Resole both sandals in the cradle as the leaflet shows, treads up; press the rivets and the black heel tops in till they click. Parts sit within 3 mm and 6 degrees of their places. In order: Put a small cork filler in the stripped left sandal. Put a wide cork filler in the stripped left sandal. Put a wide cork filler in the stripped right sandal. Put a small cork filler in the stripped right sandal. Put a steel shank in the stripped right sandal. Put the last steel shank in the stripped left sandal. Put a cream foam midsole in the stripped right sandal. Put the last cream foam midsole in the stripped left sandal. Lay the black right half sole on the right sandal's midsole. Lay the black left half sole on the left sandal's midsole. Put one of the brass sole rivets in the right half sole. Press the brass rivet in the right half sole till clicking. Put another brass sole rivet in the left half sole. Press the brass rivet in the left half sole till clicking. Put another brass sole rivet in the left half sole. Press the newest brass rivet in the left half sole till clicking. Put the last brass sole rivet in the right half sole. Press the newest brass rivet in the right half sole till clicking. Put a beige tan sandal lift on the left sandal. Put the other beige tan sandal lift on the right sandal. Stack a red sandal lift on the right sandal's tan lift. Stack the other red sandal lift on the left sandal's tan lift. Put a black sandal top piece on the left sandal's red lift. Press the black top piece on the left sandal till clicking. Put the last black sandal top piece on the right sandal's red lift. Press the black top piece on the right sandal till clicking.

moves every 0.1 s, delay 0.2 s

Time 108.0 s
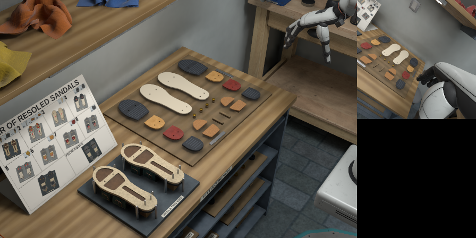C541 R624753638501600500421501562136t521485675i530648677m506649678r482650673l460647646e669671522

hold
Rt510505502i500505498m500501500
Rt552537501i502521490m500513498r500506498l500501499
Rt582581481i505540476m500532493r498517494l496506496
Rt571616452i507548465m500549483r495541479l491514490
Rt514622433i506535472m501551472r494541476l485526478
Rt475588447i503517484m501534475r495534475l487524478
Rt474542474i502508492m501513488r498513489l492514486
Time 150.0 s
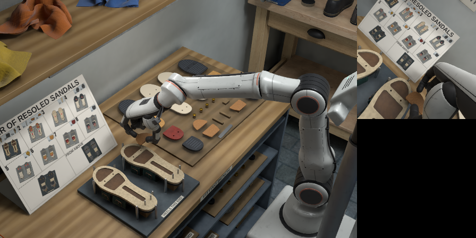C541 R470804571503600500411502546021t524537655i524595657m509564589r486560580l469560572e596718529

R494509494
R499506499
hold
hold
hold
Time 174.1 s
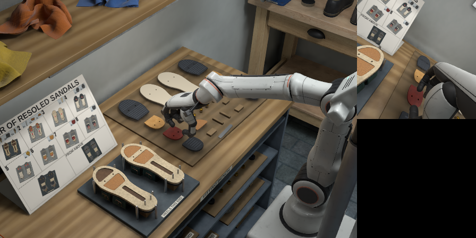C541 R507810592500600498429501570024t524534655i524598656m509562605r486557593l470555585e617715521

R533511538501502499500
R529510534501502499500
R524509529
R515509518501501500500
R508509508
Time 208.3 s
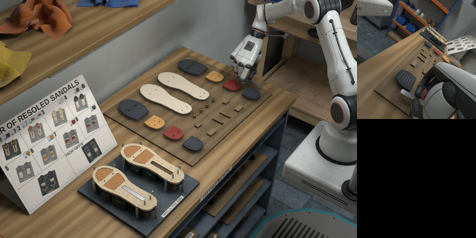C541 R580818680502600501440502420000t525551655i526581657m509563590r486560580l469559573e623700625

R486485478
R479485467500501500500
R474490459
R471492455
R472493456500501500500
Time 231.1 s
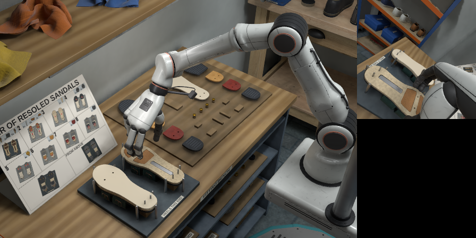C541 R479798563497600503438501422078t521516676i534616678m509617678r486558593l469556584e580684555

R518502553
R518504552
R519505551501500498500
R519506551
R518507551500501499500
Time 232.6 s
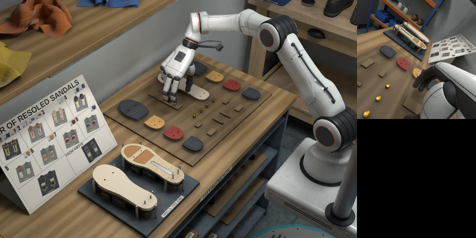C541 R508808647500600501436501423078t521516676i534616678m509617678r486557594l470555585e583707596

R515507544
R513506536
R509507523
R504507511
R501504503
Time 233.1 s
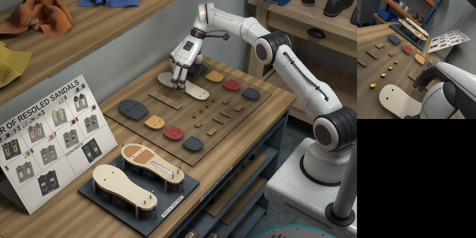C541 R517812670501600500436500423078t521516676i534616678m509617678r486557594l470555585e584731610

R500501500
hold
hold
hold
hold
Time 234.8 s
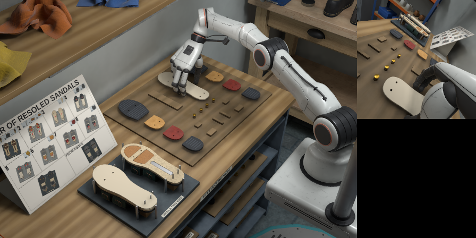C541 R517819672501600501436501423078t521516676i534616678m509617678r486557594l470555585e584738612

hold
Rt500506500i500494500m500494500
Rt500511500i500490500m500489500
Rt500504500i500498500m500498499r500500499l500500499
Rt501509499i499496500m499496499r500501496l500501497
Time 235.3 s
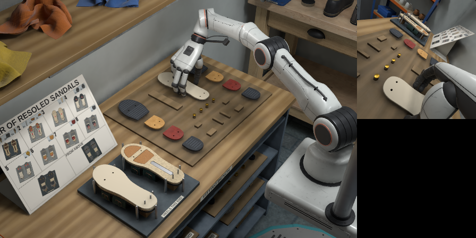C541 R517819672501600501436502423073t521519677i534613678m509614678r486557594l470555585e584737612

Rt501514498i499494499m499494498r500500496l501501496
Rt501515498i499492499r500500496l501501496
Ri500492499m500492499r500500496l501501496
Rt500513498i500492499r500500496
R500494497r500501496l501501497
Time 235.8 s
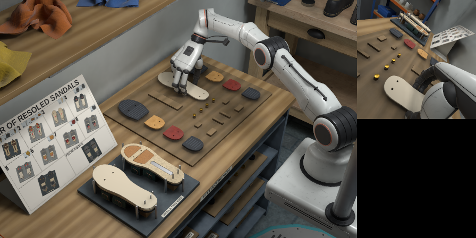C541 R517819672501600501436502424061t522527676i533608678m509609677r486557589l470557580e584737612

R500485495t500514498r500501496l500501497
R497480487t501514498r500501496l500501497
R495485474
R493490464r499501497l500501497
R491491457
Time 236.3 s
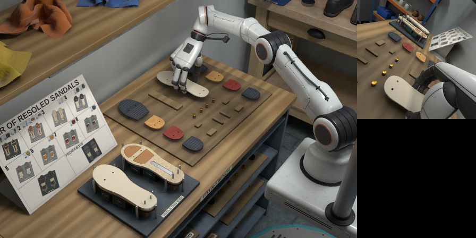C541 R516814668501600501436502424060t521526676i534608678m509608678r486558583l470558575e584730610

R489490451499499500500
R489490447r500502498
R490491448
R490491448
R489491448
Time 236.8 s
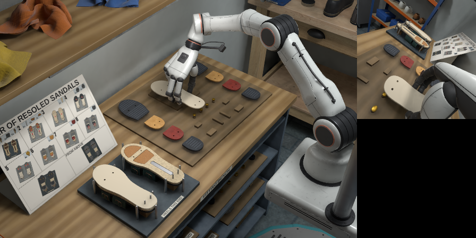C541 R510809642501600502436502423060t521526676i534608678m509608678r486560580l469559573e584707596

R489491448
R489491448
R489491448499499500500
R489491448
R490491448
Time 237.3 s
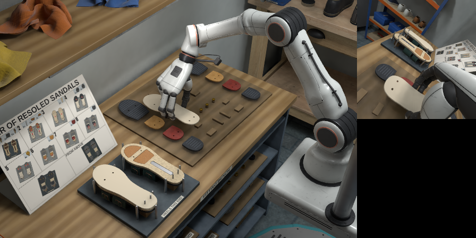C541 R504805614501600502436502423060t521526676i534608678m509608678r486560580l469559572e584692580

R490491448
R489491448
R490491449
R490491448499499501500
R490491447
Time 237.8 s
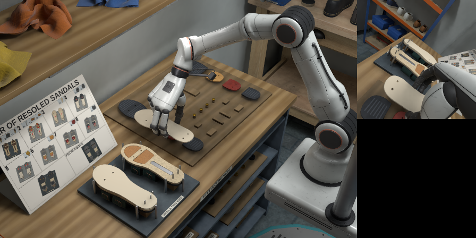C541 R497801585502600502437502423060t521526676i534608678m509608678r486560580l469559572e586684566

R489493447
R489494447
R491496453
R492497459
R495501472
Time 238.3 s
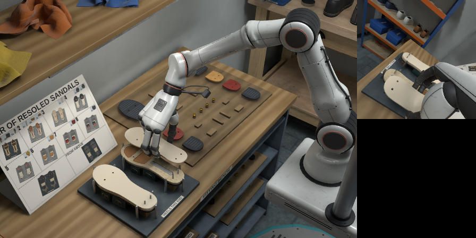C541 R491798556502600502437502422060t521526676i534608678m509608678r486560580l469559572e587679554

R498504486
R500504495
R501501499
hold
hold
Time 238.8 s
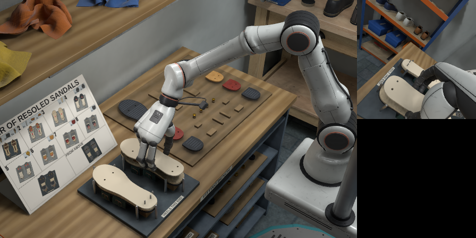C541 R488799545501600501437502422060t521526676i534608678m509608678r486560580l469559572e587679549

Rt502514498i499493499r499501500
hold
R502499501
hold
R502499501
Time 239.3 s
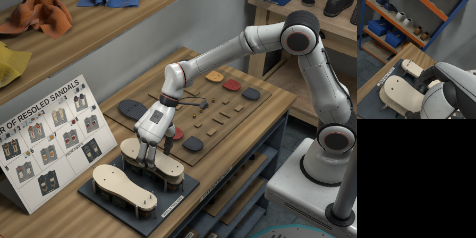C541 R488799546501600501437501422060t522526676i534608678m509608678r485561580l469559573e587679549

R502499501
hold
hold
R503501501501499502500
R504504501503498503500
R503503501502499503500
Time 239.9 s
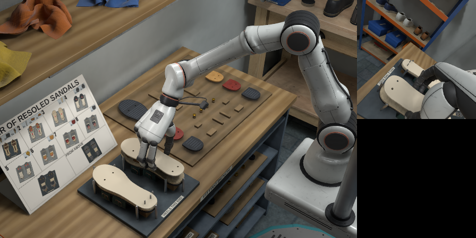C541 R488800546501600501438501422060t522526676i534608678m509608678r485561580l469559573e587679549

hold
R501500500
R501501500
R502502500
R502503501
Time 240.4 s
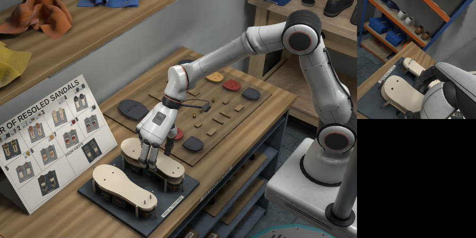C541 R489801546497600503439501421060t522526676i534608678m509608678r485561580l469559573e588678549

hold
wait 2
R501499500
hold
R501499500
hold
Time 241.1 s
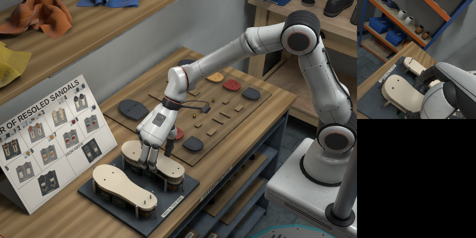C541 R489802546497600503439501421060t522526676i534608678m509608678r485561580l469559573e587678549

R501499500
hold
hold
R502502500
R502505500
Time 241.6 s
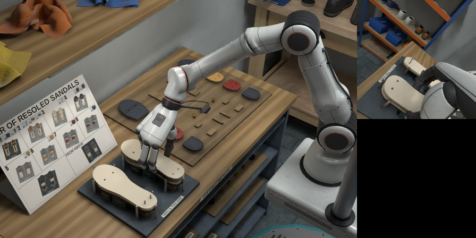C541 R489802546497600503439501421060t522526676i534608678m509608678r485561580l469559573e587678549

R502506500501499501500
R502505500t500514498m500493498
R502503500
hold
hold
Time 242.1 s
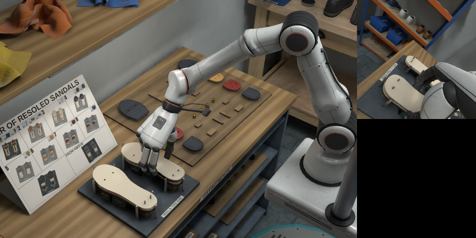C541 R489805546497600504439501421060t522526676i534608678m509608678r485561580l469559573e586679549

hold
Rt500507499i500497500m500496499
R501500500t500501500i500499500m500499500
R501500500500500501500t500499500i500501500m500501500
R502500500t500498500i500502500m500502500
R502500500501500501500t500498500i500503500m500503500
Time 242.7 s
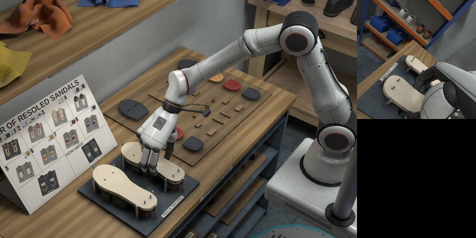C541 R489806546497600504439501421061t522526676i534608678m509608678r485561580l469559573e586679549

R502498500t500498500i500503500m500503500
R501488501500500500500t500492500i500508500m500508500r500499502l501498503
R499478505499500499500t500486500i500513500m500512500r500497509l501496505
R495481521t500482500i500517500m500516500r500499507l501497508
R490489539500500500500t500486500m500512500r500499504l500500505
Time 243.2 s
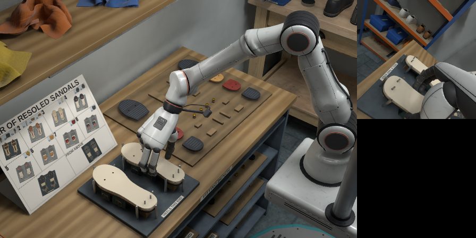C541 R489804546496600505439501421070t522522676i534613678m509613678r485560580l469559573e587678549

R487496549500501501500r500500503l501500503
R485498552501501501500r500500503l501500502
R486499552501501501500r500500503l501500502
R486499553502501501500r500500503l500500503
R486500552502501502500r500500503
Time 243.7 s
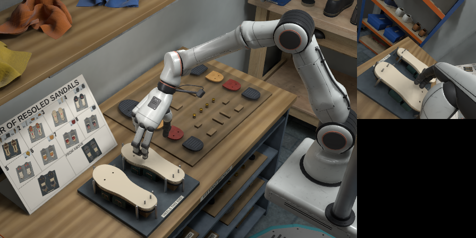C541 R483799566495600505439501421105t522503676i534630678m509630678r486558589l469556581e583682557

R486502550l501500502
R486505552502501502500r500499502l501500501
R486509551
R486512550502501502500
R486514549502501502500
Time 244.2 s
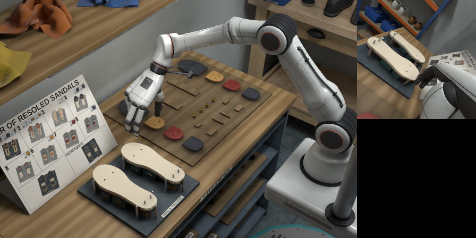C541 R474800595493600506438501422106t522503676i534630678m509630678r486558593l470556584e575693570

R487515548502501502500
R487516547502501502500
R488515543502501502500
R490513536
R493511523
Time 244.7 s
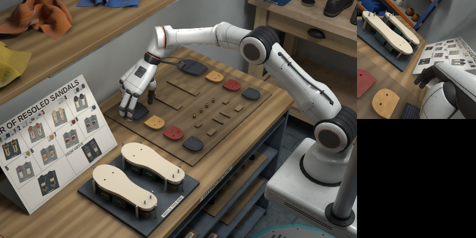C541 R467808622492599508437501423106t522503676i534630678m509630678r486557594l470556585e566713585

R496509511
R499505503
hold
hold
hold
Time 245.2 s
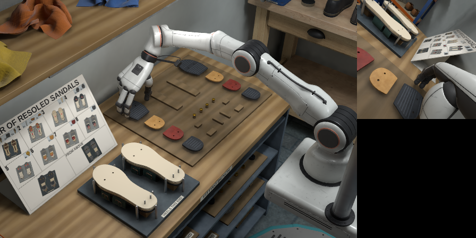C541 R463814634491599509436501423106t522503676i534630678m509630678r486557594l470556585e563728591

hold
hold
R500498500
hold
R500499499
hold
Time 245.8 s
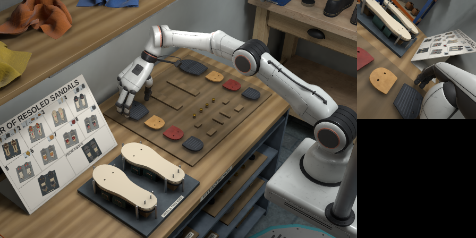C541 R463814634491599510436501423106t522503676i534630678m509630678r486557594l470556585e563728591

hold
R501506501
R500512501
R500513501
R500508501
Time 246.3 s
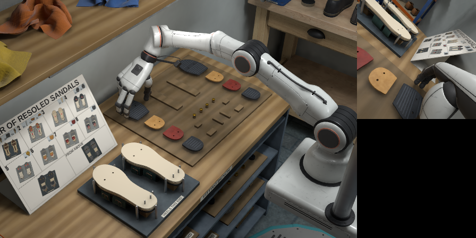C541 R462814634491599510436501423106t522503676i534630678m509630678r486557594l470556585e563729591

hold
hold
R501499499
hold
hold
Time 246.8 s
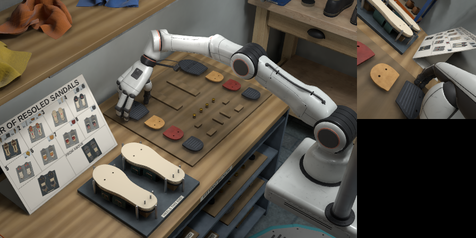C541 R462819634491599510436501423106t522503676i534630678m509630678r486557594l470556585e562732592

hold
Rt500506500i500494500m500494500
Rm500490500
Rt500506500i500494500m500495500
Rt500505500i500494500m500495500
Rt500505500m500501500
Ri500498500m500497499
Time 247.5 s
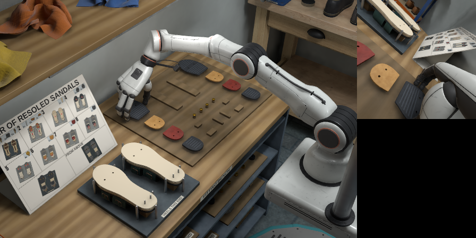C541 R462819634491599509436501423093t522508676i534624678m509622678r486557594l470556585e562732592

Rt500509500i500497500m500495499r500500497l500500497
Rt500514500i499494500m500491499r500500496l501500496
R502493498t500515500r500500496l501501496
R502483496t500516499i499492500m500490499r500500496l501501496
R502476485r500500496l501501496
R504476467t501514499i500493500r500501496
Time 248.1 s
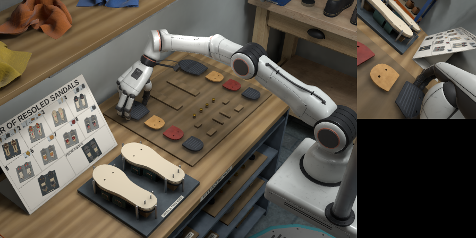C541 R462818634491599509436501423087t522512677i533620678m509621678r486557590l470556581e562731592

R505478453t501513500i500494500m500492499r500501496l500501497
R506480449t501511500i500495500m500493499r500501496l500501497
R506481448t500509500i500497500m500494500r500501496l500501497
R505481448t500509500r500501496l500501497
R503481448500499500500r499501497
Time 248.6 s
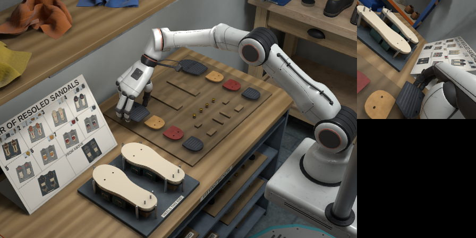C541 R464807615490599510436501423087t522511677i534619678m509620678r486558584l470558576e566709581

R502483447r499502498l500501498
R500487447t500510500
R498493445499499500500i499496500r500502499
R496498446t500511500
R493500445499499500500
